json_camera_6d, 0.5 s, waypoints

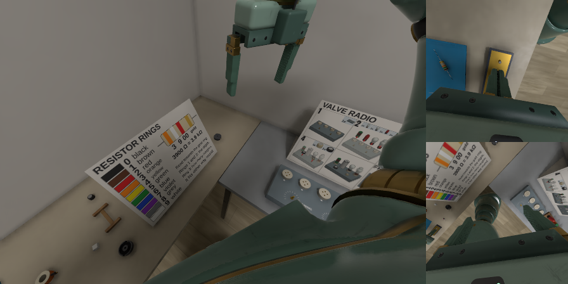R 91 -123 291, 0 64 77, 91 -32 26, 110. L -435 547 283, 7 56 83, 82 45 -37, 3. Base. Camera 607, 0 -64 -77
{"right": {"position": [0.091, -0.123, 0.291], "rotation": [-0.414, -0.697, 0.585, 0.910, -0.318, 0.264], "gripper": 0.110}, "left": {"position": [-0.435, 0.547, 0.283], "rotation": [0.574, -0.700, 0.425, 0.816, 0.446, -0.366], "gripper": 0.003}, "base": [0.000, 0.000, 0.000]}

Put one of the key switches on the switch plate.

{"right": {"position": [0.090, -0.123, 0.291], "rotation": [-0.414, -0.697, 0.585, 0.910, -0.318, 0.264], "gripper": 0.110}, "left": {"position": [-0.436, 0.548, 0.283], "rotation": [0.574, -0.700, 0.425, 0.816, 0.446, -0.368], "gripper": 0.014}, "base": [0.000, 0.000, 0.000]}
